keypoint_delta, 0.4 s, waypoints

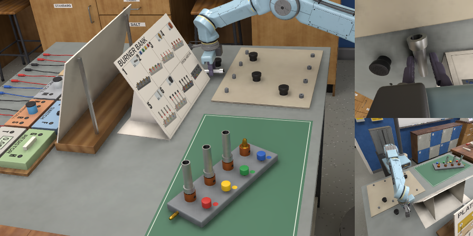R 48 841 1735, 4 100 -1, -27 0 -96, 30. Base. Camera 860, -6 52 85, 99 11 0

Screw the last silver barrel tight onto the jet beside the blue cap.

R501501500494500482504500517
